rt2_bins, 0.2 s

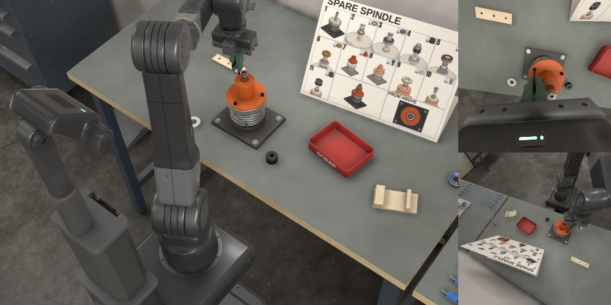R 482 166 193, 1 1 -100, 25 -97 0, 4. Base. Camera -405 -671 1349, 43 45 -78, 64 -77 -9

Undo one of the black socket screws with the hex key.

0 128 128 130 128 128 128 255 128 128 128
